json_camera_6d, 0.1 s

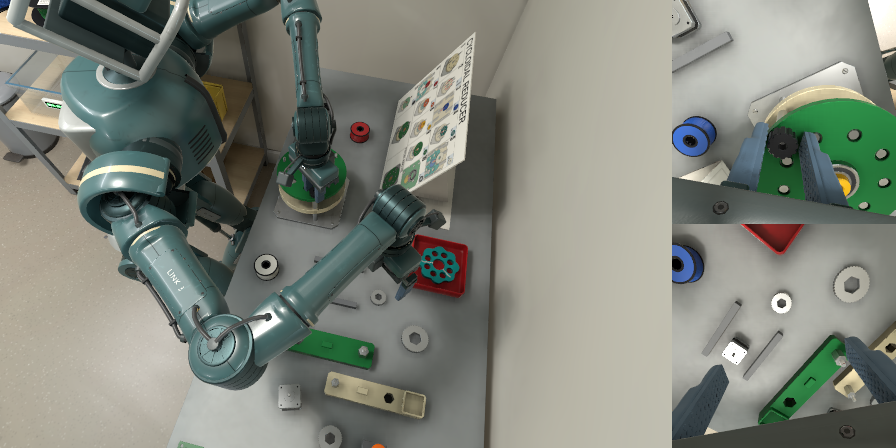R 84 88 766, -3 51 86, 61 69 -39, 106. L -49 -74 917, -3 50 86, -63 -68 38, 30. Base. Camera 883, 3 -51 -86
{"right": {"position": [0.084, 0.088, 0.766], "rotation": [0.795, -0.507, 0.332, 0.605, 0.695, -0.389], "gripper": 0.106}, "left": {"position": [-0.049, -0.074, 0.917], "rotation": [-0.778, 0.532, -0.335, -0.628, -0.681, 0.377], "gripper": 0.030}, "base": [0.000, 0.000, 0.000]}

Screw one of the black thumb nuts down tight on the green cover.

{"right": {"position": [0.084, 0.088, 0.766], "rotation": [0.796, -0.508, 0.331, 0.605, 0.695, -0.389], "gripper": 0.106}, "left": {"position": [-0.049, -0.074, 0.917], "rotation": [-0.408, 0.780, -0.474, -0.913, -0.363, 0.187], "gripper": 0.030}, "base": [0.000, 0.000, 0.000]}
